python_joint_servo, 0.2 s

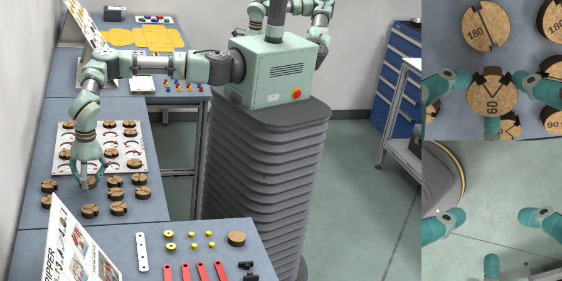R joints 115 49 -108 117 -107 101 -73, 431 -236 179, 0 0 -100, 27 -96 0, 59, tips 0 -38 147, 33 19 147, -33 19 146. L joints 91 58 99 94 -60 -96 -32, -15 699 55, -1 0 -100, 1 -100 0, 45, tips 0 31 146, 26 -15 146, -27 -15 146. Torso joints 336. Base. Camera -1298 1136 932, 73 -50 -47, -53 -84 8
right.servo_j([2.000, 0.859, -1.891, 2.035, -1.862, 1.754, -1.268])
right.gripper.move(0.059)
right.move_thumb(0.000, -0.038, 0.147)
right.move_index(0.033, 0.019, 0.147)
right.move_middle(-0.033, 0.019, 0.146)
left.servo_j([1.585, 1.006, 1.722, 1.642, -1.056, -1.682, -0.555])
left.gripper.move(0.045)
left.move_thumb(0.000, 0.031, 0.146)
left.move_index(0.026, -0.015, 0.146)
left.move_middle(-0.027, -0.015, 0.146)
torso.move(0.336)
base.move(0.000, 0.000, 0.000)

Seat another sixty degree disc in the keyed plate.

right.move_index(0.032, 0.019, 0.146)
right.move_middle(-0.032, 0.019, 0.146)
left.servo_j([1.586, 0.860, 1.701, 1.863, -1.014, -1.714, -0.739])
left.gripper.move(0.030)
left.move_thumb(0.000, 0.020, 0.143)
left.move_index(0.011, -0.006, 0.140)
left.move_middle(-0.013, -0.007, 0.141)
